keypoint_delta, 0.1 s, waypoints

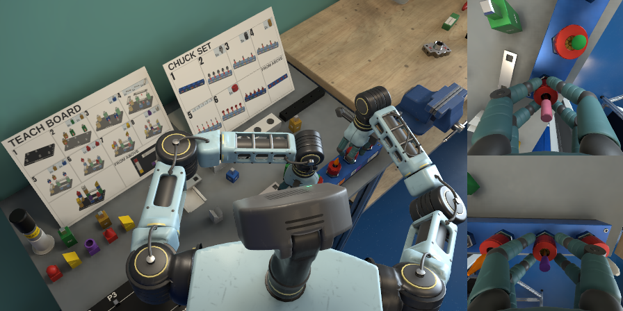R 353 1034 737, 0 100 0, 75 0 66, 27, tips 19 -22 131, 19 22 131, -19 22 131, -19 -22 131. L 178 1034 590, 0 100 0, 88 0 -48, 5, tips 21 9 128, 19 -12 129, -19 -12 129, -19 14 130. Base. Camera 1119, 0 82 57, 100 0 0

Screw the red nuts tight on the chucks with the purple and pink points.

R501500500501500491496500508t500499500i500500500m500500500r500499500 L500500500495500503505500498t497489495i500521489m500520489r500475487 B500500500
